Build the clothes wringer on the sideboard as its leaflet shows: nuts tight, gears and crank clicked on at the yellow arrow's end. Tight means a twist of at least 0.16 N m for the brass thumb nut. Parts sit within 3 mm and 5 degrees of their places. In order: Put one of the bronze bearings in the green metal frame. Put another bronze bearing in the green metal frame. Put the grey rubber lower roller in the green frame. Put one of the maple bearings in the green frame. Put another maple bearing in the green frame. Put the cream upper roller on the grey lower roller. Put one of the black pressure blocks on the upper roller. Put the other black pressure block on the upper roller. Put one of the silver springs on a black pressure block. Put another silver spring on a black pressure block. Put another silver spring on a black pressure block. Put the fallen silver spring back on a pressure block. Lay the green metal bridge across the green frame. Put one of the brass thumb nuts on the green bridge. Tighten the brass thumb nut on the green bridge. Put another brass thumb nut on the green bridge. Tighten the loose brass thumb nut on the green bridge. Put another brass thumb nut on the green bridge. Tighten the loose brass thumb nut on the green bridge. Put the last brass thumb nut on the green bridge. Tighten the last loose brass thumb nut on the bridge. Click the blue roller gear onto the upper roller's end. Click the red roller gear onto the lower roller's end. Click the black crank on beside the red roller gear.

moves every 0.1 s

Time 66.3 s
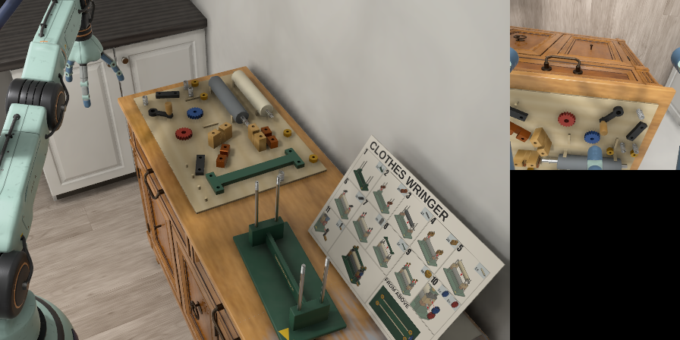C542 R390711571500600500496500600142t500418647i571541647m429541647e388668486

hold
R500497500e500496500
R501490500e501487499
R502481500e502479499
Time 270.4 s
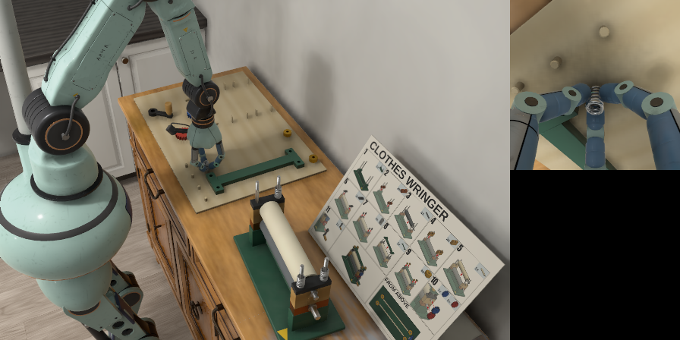C542 R467758542500600500560500580011t500487646i512507646m489507645e444614527

R501483496500501500500
R506475487500504500500
R512469476500506500500
R518465466500508500500
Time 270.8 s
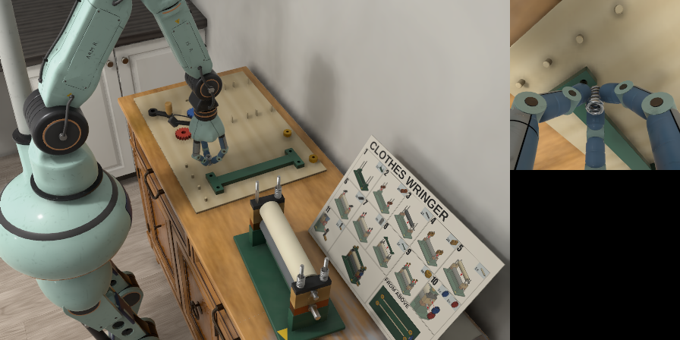C542 R471746535500600501566499575011t500487646i512507646m489507645e438607519

R522464460500510501500
R523464457500511501500
R523464456499511500500
R523464456499511500500i488493493m509492494
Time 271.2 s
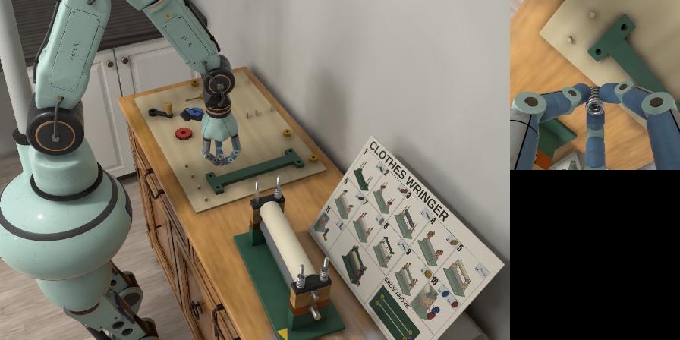C542 R481731516500600501577499564011t500487646i512507646m489507645e430600506

R523465456499511500500
R523465455499511500500
R523465455499511500500
R524464455499511500500
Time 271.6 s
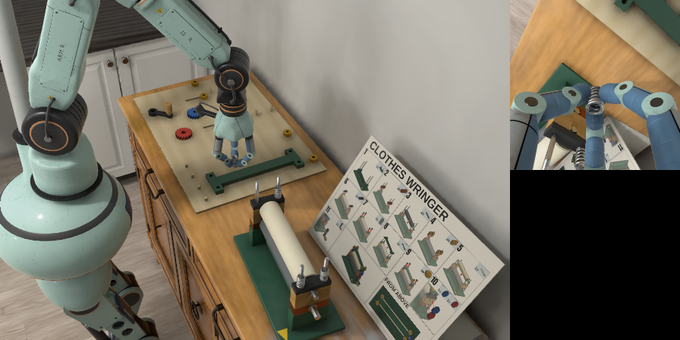C542 R490715497500600502586499550011t500487646i511507646m489506645e424597498

R525464456499511500500
R524467458499510501500
R521472461499509501500
R516483469499508500500
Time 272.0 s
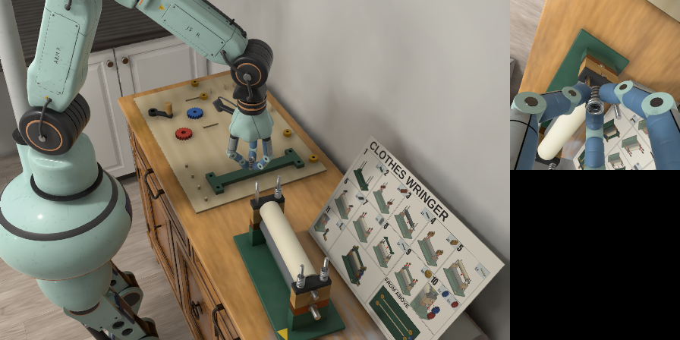C542 R500701479500600502593500537011t500487646i511507646m488506645e425597493

R511495479499506500500
R507505489
R503511496
R501508499
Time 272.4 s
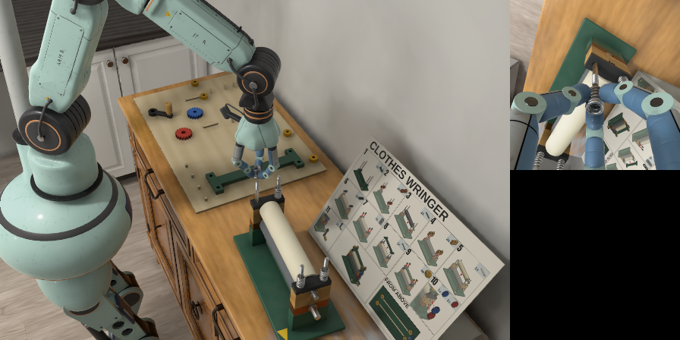C542 R502704475499600501594501534011t500487646i511507646m488506645e428598491

hold
hold
R501506500500500501500
R502512499500501503500
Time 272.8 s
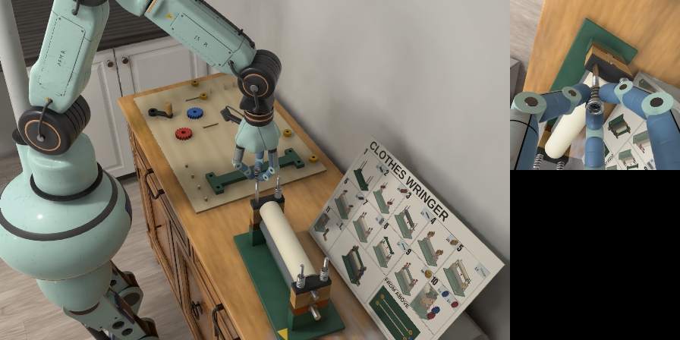C542 R502706475498600501594502534011t500487646i511507646m488506645e430599491

R502511499
R502507500
R500504500
hold
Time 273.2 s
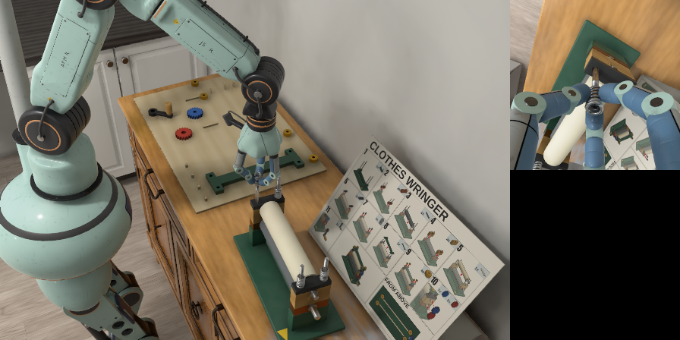C542 R502708475497600501594503533011t500487646i511506646m488506645e432600490

hold
hold
R501510499499499501500
R501520499499499502500
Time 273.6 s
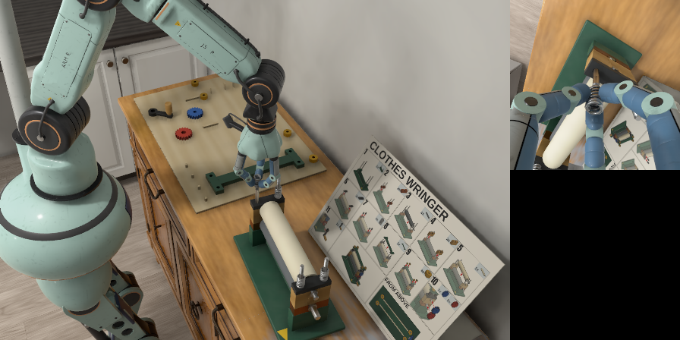C542 R502711475496600500594504534011t500487646i512506646m489506645e434601490

R501525499
R500525499
R500524499m508496497
R500521499
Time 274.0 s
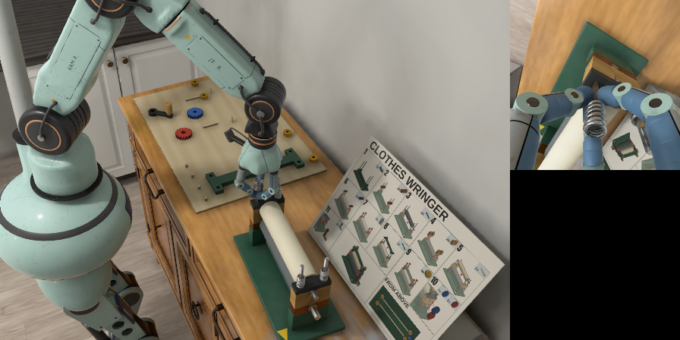C542 R503721474495600500594505534003t500490644i509506644m492501643e439604489

R500511500m507499497
Rm506500497
Ri492492495
hold
R500503500t500505498i494494496m505500498
Rt500502500i498498499m502500500
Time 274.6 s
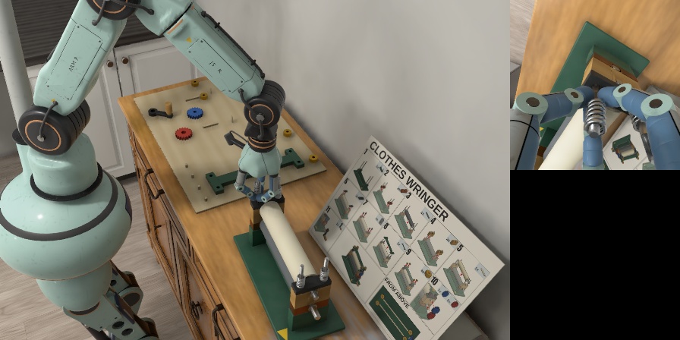C542 R503722474495600500594505534003t500490644i508507644m493501642e440604489

Rt500499500i501501500m499501500
R500503500t500497500i503502500m497502500
Rt500495499i504502500m496503500
Rt500491500i508503501m491506502
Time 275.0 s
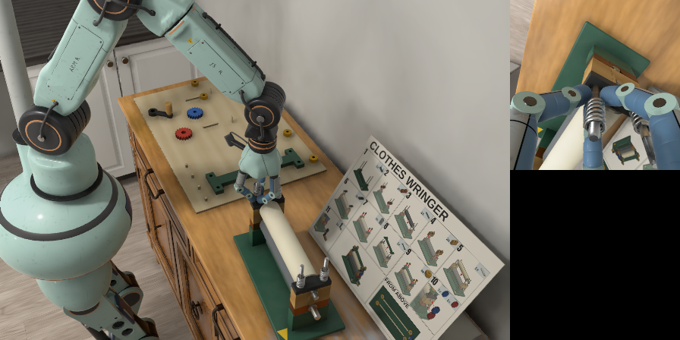C542 R503723474495600500594505534009t500487645i511509644m490503643e440605489

Rt500492501i507502502m492506503
Rt500494502i506502502m494506503
Rm497504502
R500499500m498502501
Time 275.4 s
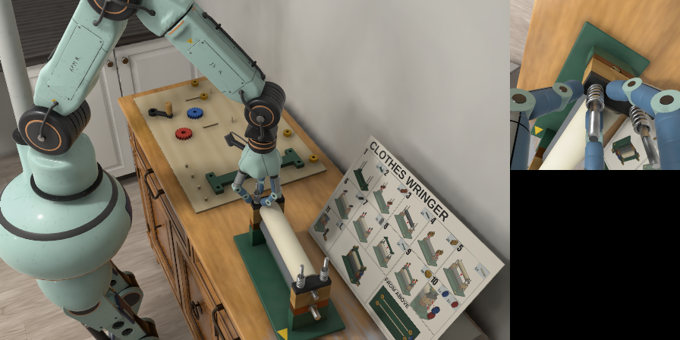C542 R503723474495600500594505534026t500479646i518511646m483510646e440605489

R500498500
R500498500
hold
hold
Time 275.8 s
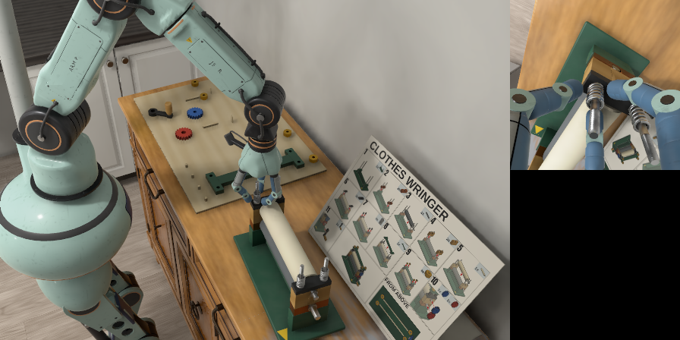C542 R503722474495600500594505534027t500478646i518511646m482510646e440604489

R500486500
R500471500
R500460501
R500458504500502500500t500498500i502500500m498501500
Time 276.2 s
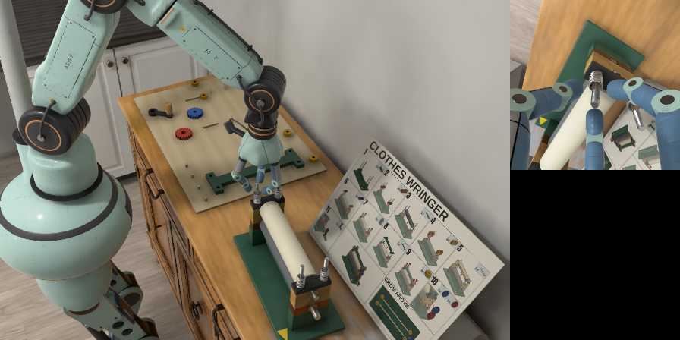C542 R503711475495600500594505534027t500478646i518511646m481510646e434601490

R500468511500507500500
R500485520500513500500t500496500i504502500m496503500
R501506532499521500500
R501524541499527500500t500495500i505503500m495503500
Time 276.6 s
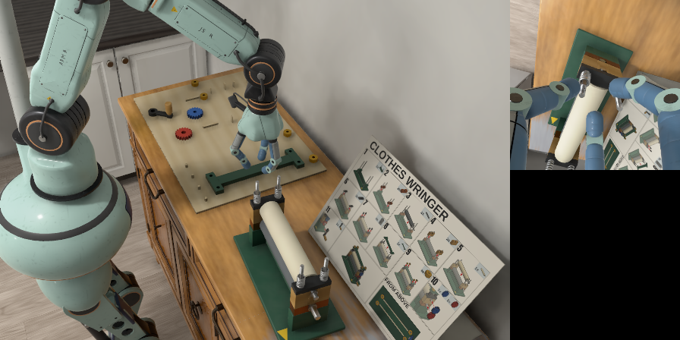C542 R503704483496600500599504515034t500475646i521512646m478512646e430599494

R500534546499531500500
R500535547499532499500t500494500i505503500m495503500
R499537549500533498500
R499537550500533498500t500494500i505503500m495503500
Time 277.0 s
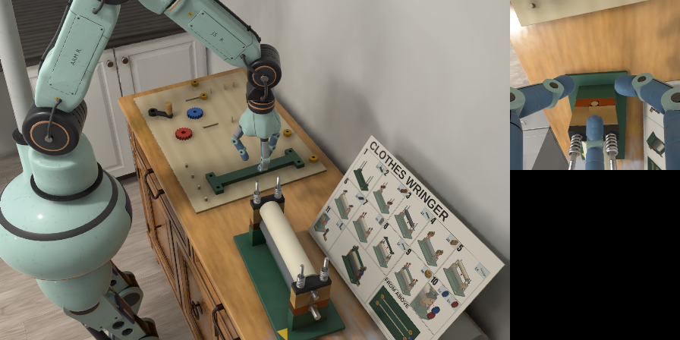C542 R503719504497600500595503468046t500469646i526515646m473515646e437603500

R500537549500533499500
R500537548500533499500t500495500i505503500m495503500
R500537548500533498500
R500537548500531498500t500496500i504502500m496502500
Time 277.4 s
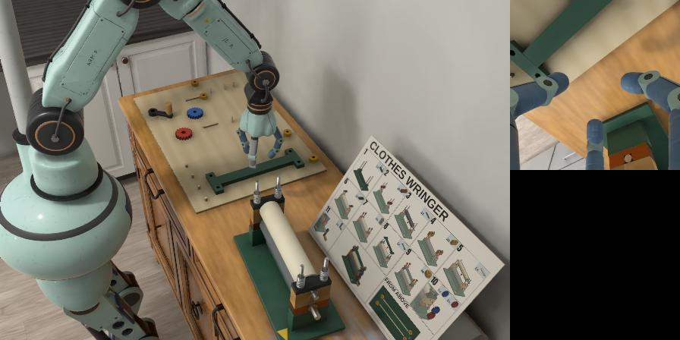C542 R503735525498600499567501426057t500464646i531518646m468518646e446610511

R499537540501526498500
R499536530501520499500
R500528516501511499500
R501518505
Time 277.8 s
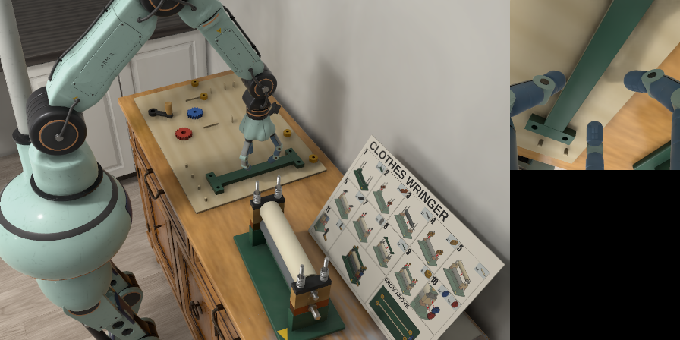C542 R503750538499600500543500410062t500461646i534519646m466519646e453618519

R500509501
R500502500
R500500500500500500500
hold
hold
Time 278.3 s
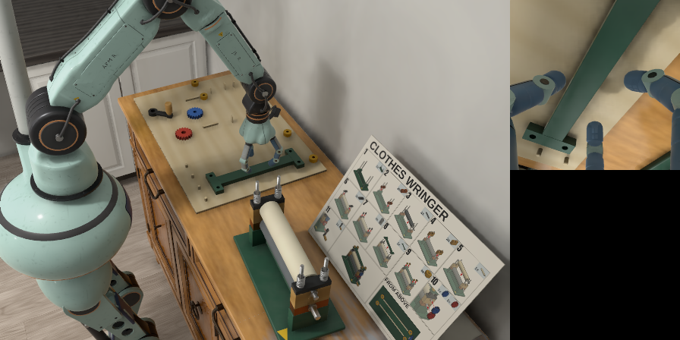C542 R503752538499600500542500409062t500461646i534519646m466519646e454620520

R500508499
R500516498
R500518498
R501515499
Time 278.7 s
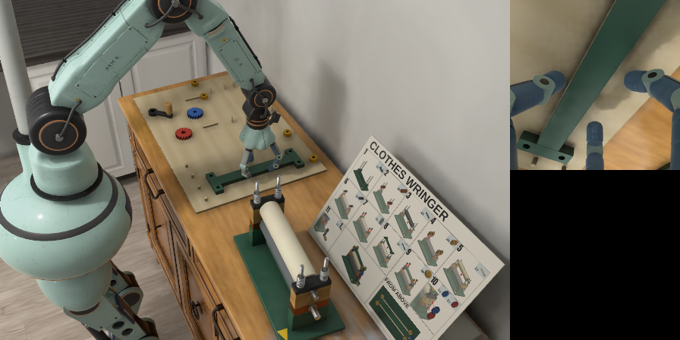C542 R503757538499600500542500409062t500461646i534519646m466519646e457623521

R500512500
R500508500t500506500i495497500m505498500
R500504500t500512500i490494500m510495500
Rt500512500i490494500m510495500
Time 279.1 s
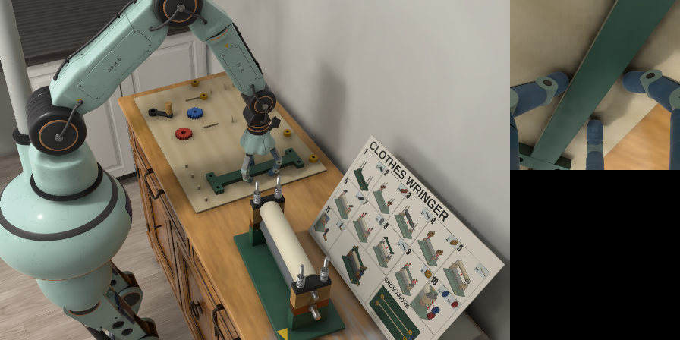C542 R503761538500600500542500409054t500466647i531518646m470518646e459625521

Rt500502500i490494500m510494500
Rt500496499i490494500m510494500
Rt500496500i489494500m498500500
Ri495497500
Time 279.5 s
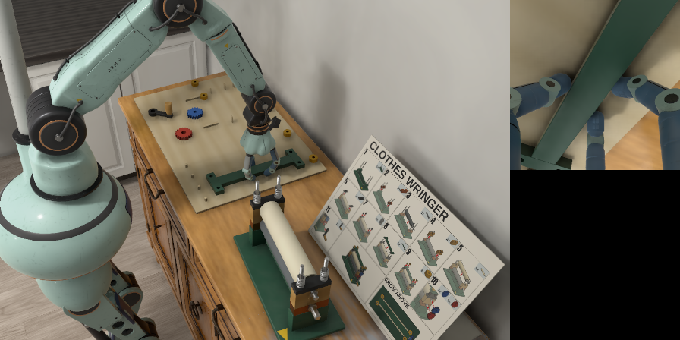C542 R504760538500600500542500409039t500466646i521512647m479513647e459625521

R499501500500500500500i495497500
Ri494496499
hold
Ri494496499
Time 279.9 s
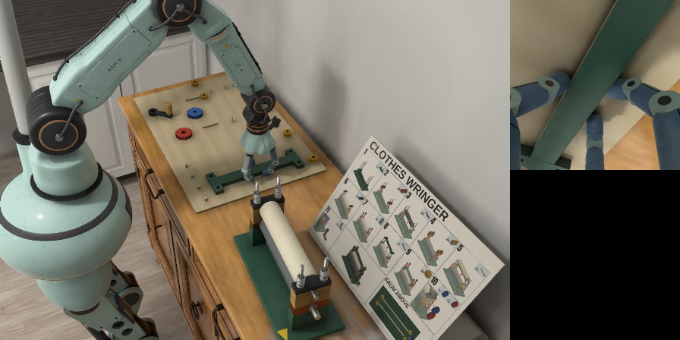C542 R504760538501600500542500409041t500465647i517511647m474515646e459625521

Ri495496499
Ri494496499
Ri494495499
Rt500502499i498498499
R499502500t500512497i488491493m512493496
R499503500t500522492i477485483m524486488
